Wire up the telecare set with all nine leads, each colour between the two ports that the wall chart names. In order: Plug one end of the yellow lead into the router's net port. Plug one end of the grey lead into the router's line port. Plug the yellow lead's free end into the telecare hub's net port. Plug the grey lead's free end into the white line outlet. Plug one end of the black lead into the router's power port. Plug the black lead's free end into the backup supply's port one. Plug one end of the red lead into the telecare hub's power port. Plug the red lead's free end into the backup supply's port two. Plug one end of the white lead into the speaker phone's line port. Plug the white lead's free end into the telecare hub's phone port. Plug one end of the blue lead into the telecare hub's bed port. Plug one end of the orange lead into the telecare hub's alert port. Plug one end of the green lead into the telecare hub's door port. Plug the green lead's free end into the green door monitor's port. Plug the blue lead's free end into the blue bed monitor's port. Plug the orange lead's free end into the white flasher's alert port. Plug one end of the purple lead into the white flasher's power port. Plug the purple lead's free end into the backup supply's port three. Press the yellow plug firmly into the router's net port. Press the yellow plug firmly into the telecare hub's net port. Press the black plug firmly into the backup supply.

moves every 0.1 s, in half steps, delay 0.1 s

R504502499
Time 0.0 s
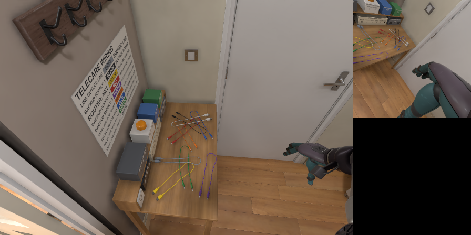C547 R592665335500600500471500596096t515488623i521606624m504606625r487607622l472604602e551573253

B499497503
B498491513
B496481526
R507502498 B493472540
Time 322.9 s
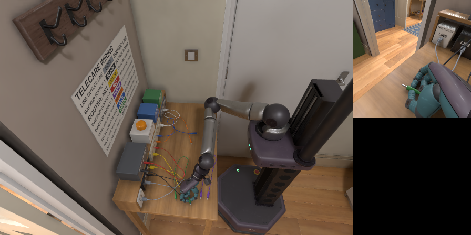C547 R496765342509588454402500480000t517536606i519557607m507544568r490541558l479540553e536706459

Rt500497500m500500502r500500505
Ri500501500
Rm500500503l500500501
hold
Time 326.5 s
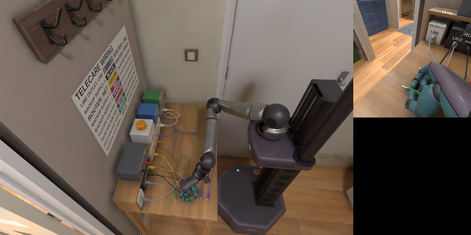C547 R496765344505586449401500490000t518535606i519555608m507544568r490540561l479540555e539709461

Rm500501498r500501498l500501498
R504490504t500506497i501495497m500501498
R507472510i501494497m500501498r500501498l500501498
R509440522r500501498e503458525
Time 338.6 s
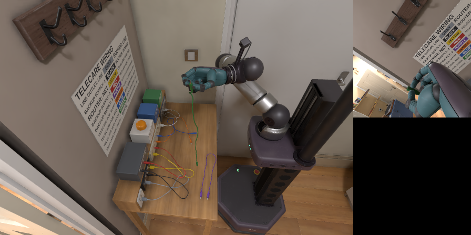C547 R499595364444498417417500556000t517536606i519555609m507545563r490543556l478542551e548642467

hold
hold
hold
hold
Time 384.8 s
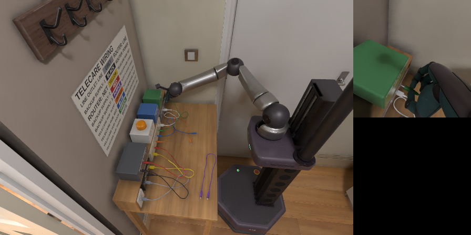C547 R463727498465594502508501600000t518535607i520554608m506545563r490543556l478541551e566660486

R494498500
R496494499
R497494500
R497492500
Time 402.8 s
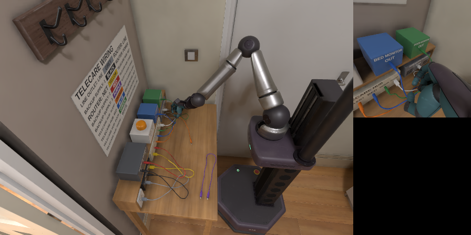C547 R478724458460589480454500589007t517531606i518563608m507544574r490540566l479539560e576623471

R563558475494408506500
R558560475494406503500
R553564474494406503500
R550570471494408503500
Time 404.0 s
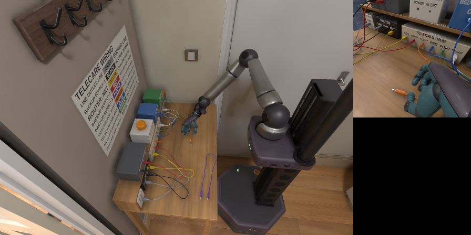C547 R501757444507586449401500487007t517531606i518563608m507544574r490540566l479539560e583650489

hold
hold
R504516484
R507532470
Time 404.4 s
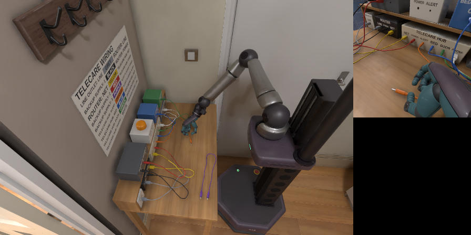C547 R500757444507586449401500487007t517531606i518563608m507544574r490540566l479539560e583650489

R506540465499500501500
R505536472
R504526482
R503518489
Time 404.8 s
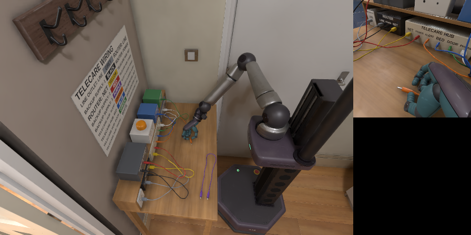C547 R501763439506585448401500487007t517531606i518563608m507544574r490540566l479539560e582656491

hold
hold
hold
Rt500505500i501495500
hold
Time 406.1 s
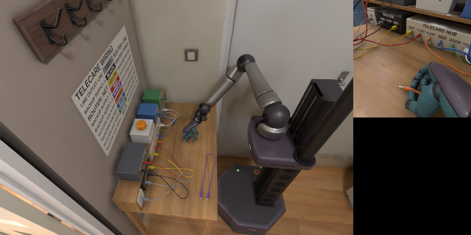C547 R501765438506585448401500487000t518535606i519555608m507544573r490540566l479539559e582658491

Rm500500497r500500497l501500497
Rt500504499i501496498m500500497r500500497
Rt500503499i501497498m500500497r500500497l500500498
Rm500500497r500500497l500500498
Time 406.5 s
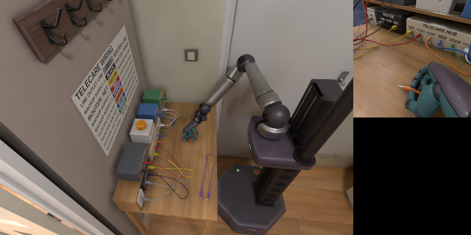C547 R501765438506585448401500487000t518535606i519555608m507544569r490540562l479539555e582659491

Rm500500497r500501498l500501498
hold
hold
R500482497t500505498i500495498m500501499r500501499l500501499
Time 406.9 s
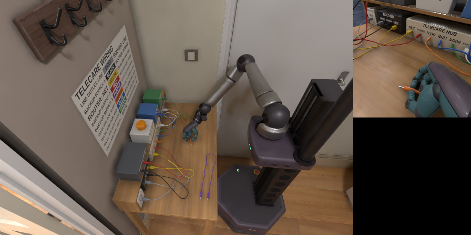C547 R501765438506585448401500487000t518535606i519555608m507544566r490540559l479540553e582659491

R496466496500504500500m500501498r500501498
R487446493503524500500t501506497i501494497l500501498
R480438492503546500500r500501498
R474438489504564499500m500500499
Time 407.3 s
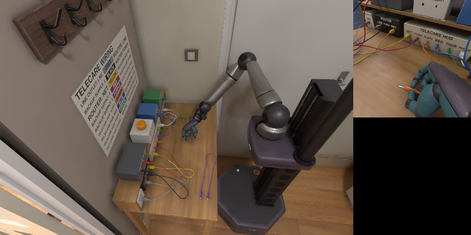C547 R500759437503586449400500494000t518535606i519555608m507545564r490541557l478541552e583655490

R470442488504572499500r499501499
R470448488504574499500t500507497i501493496r499501499e511506503
R469448489504576499500t500508496i501492495
R469444489504576499500t501509496i502491495
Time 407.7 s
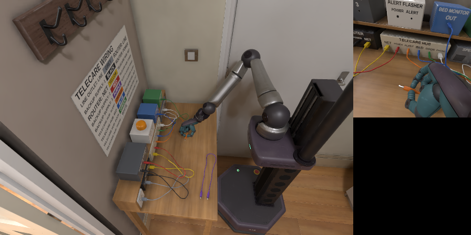C547 R494750436483587453406500535000t518535606i519555608m507545563r490543556l478542551e587651490

R464438488504576499500t501511495i502490494e446496487
R462426485504576499500t501512494i502489493e425478472
R459418485506576497500t502513493i503488492e409464459
R456418485504576496500
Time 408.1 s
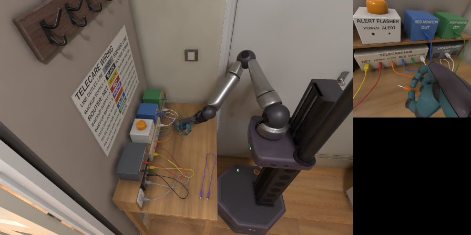C547 R487739435466588466430500572000t518536606i521555609m507545563r490543556l478542551e580651488

R454424487504576496500
R450434485503576497500
R446442487503576497500e388488429
R439454486501576496500e387504424
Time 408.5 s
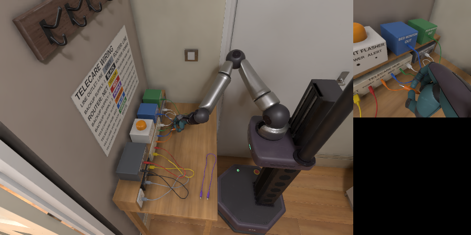C547 R479727434457589485468500595000t518536606i519555608m507545563r490543556l478542551e563644479

R433468486501574496500e387518421
R422492486501560496500e394532423
R416514489500544497500
R425526497500526497500t501508495i502491494
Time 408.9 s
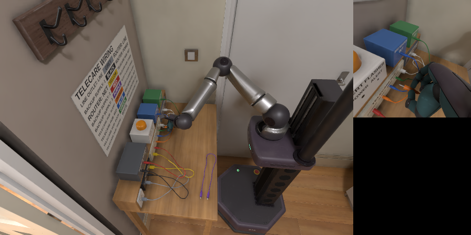C547 R467723433457590503507500600000t518536606i519555608m507545563r490543556l478542551e545646467

R443526501t500505497i501494496m500500499
R468516502t501507497i502492496
Rt501508496i502491495
Rt501506497i501494496
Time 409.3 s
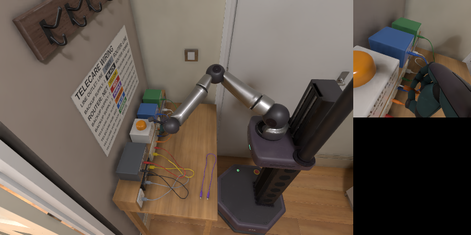C547 R458727433459591506515500599000t518536606i519555609m507545562r490543556l478542551e536652460

R500500500
hold
hold
hold
R496496499501498501500
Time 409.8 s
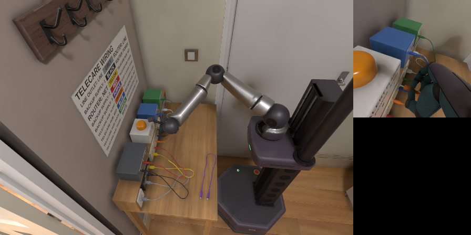C547 R457727433458591506515500599000t518536606i519555608m507545562r490543556l478542551e536652460

R491494497
R487494499500496500500
R489496500
R490498502
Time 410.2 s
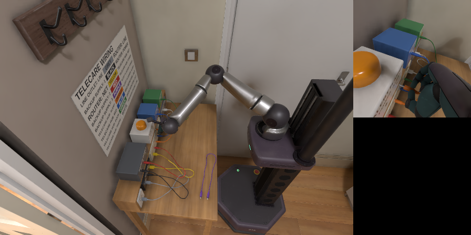C547 R456727432458591506513500599000t518536606i519555608m507545562r490543556l478542551e535652459

R493498502
R493496502
R494496503
R496496501
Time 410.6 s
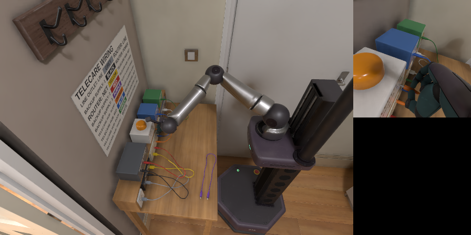C547 R454726433458591505513500599000t518536606i519555608m507545562r490543556l478542551e535652458

hold
Ri502492495m500500501
Rt501508496i502491494
Rt501509496i502490494
R500498500t501510495i502489493
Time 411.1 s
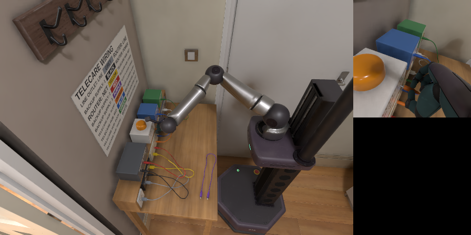C547 R454726433458591505513500599000t518536606i519555608m507545563r490543556l478542551e535652458

Rt502512494i503488492
Ri503487491
hold
R499498501t503517490i504483488
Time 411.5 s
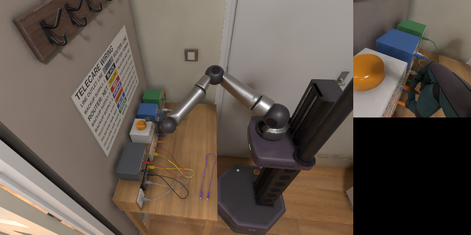C547 R453726433458591505513500599000t517536607i519555608m507545563r490543556l478542551e535652458

R496498501t503519489i504482487
R490498502t503519488i504481486
R487498502
R487498502
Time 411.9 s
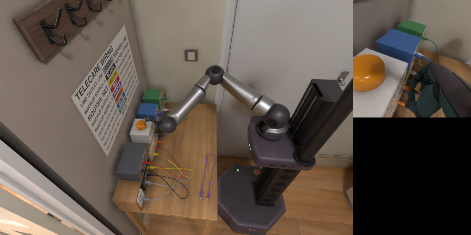C547 R453726433458591505513500599000t517536607i519555608m507545563r490543556l478542551e534652458

R487498502
R486498500
R484498502
R484496502
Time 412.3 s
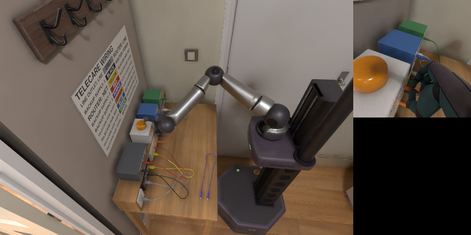C547 R451726433459591505513500599000t516536606i519555609m507545563r490543556l478542551e534653457

hold
hold
hold
R499496501
R503496500t504514493i503485490
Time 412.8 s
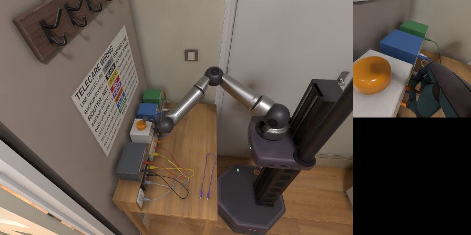C547 R450726433459591505513500599000t516537606i519555609m507545563r490543556l478542551e533653457

Rt501505498i501494497
Rt500499500i500501500
Rt500496500i500503500
R503498500t500494500i500505500
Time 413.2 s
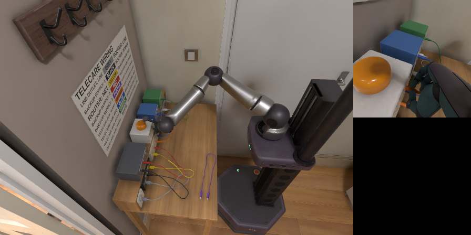C547 R450726433458591505513500599000t516536606i519556609m507545563r490543556l478542551e533653457

Rt501493501i499508499m500499505r500500503l500498504
Rt501497500i499506499m500498507r500499504l500499503
Rt501500500i499503499m499498507r500498507l501498506
R504496501t501501500m499500506r500499504l501499504
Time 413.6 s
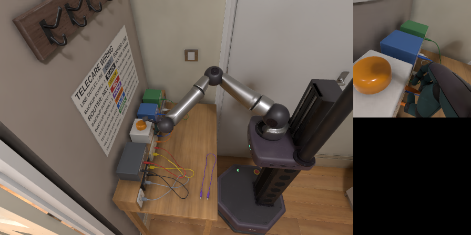C547 R450726433458591505513500599008t516530606i518564608m507543569r490542559l478540554e533653457

R508484500i500499500r500501503l500500503
R521472495t501499500i500501500m500500502r500500502l500500502e513486510
R560470478500488503500i500501500m500500502r500500502e532474528
R601478456500474503500i499500500e547462537
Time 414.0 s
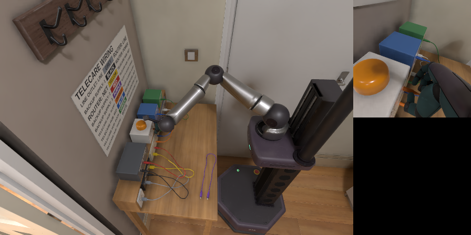C547 R452724433458591505513500599008t517530606i518564608m506543573r490541564l478539558e534651458

R627494434500458503500i500499500m500501501r500499501l501500501e556462543
R631512416500448503500i500499500r500499501e547468534
R626526404499442504500e533484523
R618534397499438504500r500500501e520494517
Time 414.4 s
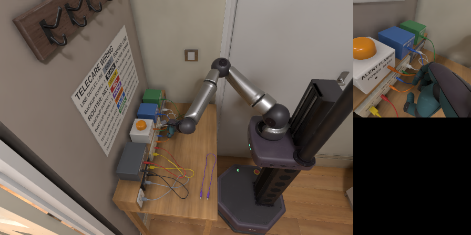C547 R472723421456590495489500599009t518530606i518564608m506543574r490540565l479539559e543645464

R613538392499436504500e506504508
R611540388497436503500e493510499
R607542383497434503500e479518488
R604546381497434503500e464528479
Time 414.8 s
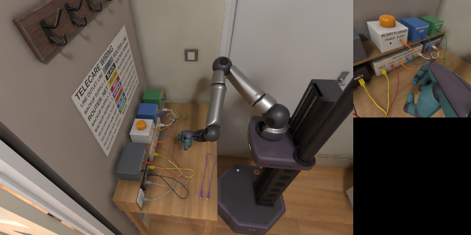C547 R490729402458588479454499589009t518530606i518564608m506544574r490540566l479539559e544645466

R600550379496434504500e451538467
R595552378494434503500e444548457
R591556380494434503500e440556450
R586562382496436501500e437566442
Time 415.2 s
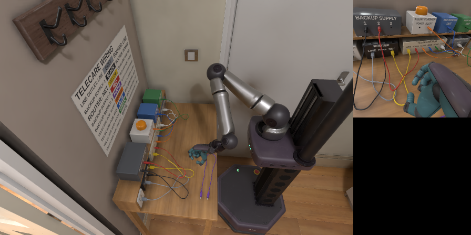C547 R507738381468587463424499565009t518530606i518564608m506544574r490541566l479539559e537651460

R577572385496438501500e437574436
R566578391496442501500e442580433
R548576413496458501500
R530564440497476500500
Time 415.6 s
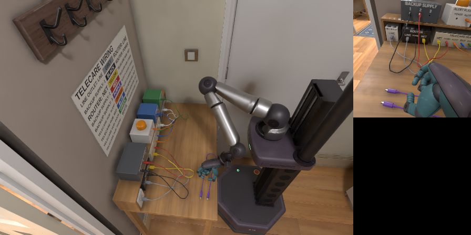C547 R519750362482586452406500534009t518530606i518564608m506544574r490541566l479539559e526663450

R515542470
R507520487
hold
hold
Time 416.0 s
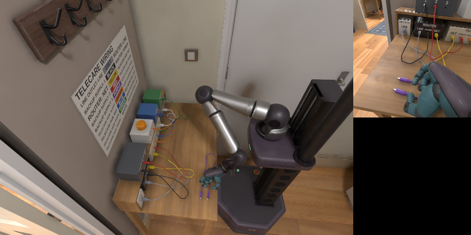C547 R522757356486586450404500528009t518530606i518564608m506544574r490541566l479539559e521671443

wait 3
R500500503
hold
hold
R500498503
hold
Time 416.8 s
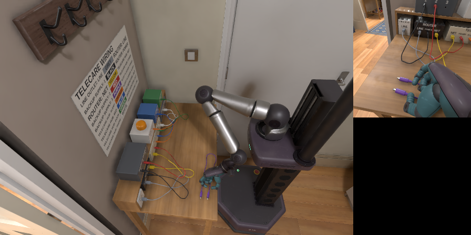C547 R522757356486586450404500528009t518530606i518564608m506544574r490541566l479539559e521672443

hold
hold
R500516486
R498534470
R497542466
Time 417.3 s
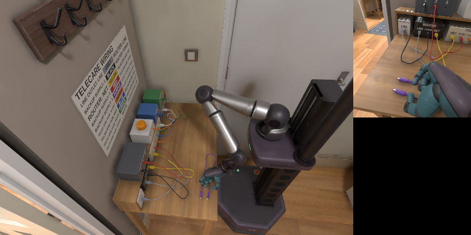C547 R522757356486586450404500528009t518530606i518564608m506544574r490540566l479539559e521672443

R497538472
R497526483
R500516492
R500508497
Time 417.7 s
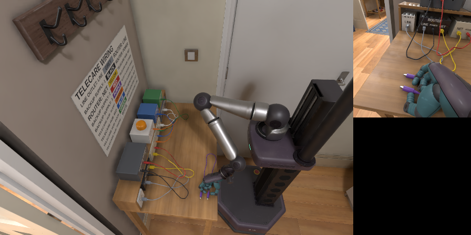C547 R521764350486586450404500528009t518530606i518564608m506544574r490540566l479539559e519678437

hold
hold
Rt500505500i501495500
hold
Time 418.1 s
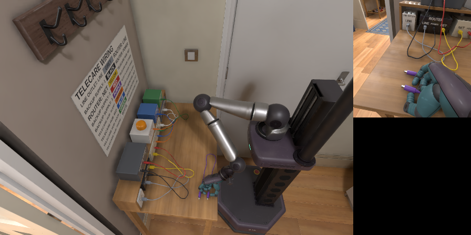C547 R520765350486586450404500528009t518530606i518564608m506544574r490540566l479539559e518679436

Ri501495500
Ri500495500
Rt500501500i500495500
Rt500498499i500499499
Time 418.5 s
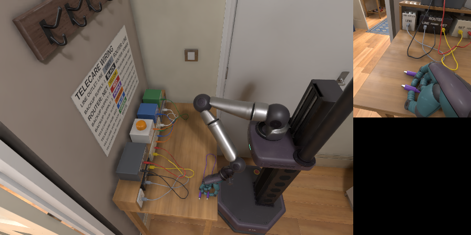C547 R520765350486586450404500528002t518534606i519559608m506544574r490541566l479539559e518679436

Rt501502498i501497497m500500498r500500498l500500498
Rt500506497i501495496m500500497r500500497
Rt501506497m500500497l501500497
Rt500507497i501493497m500500497r500500497
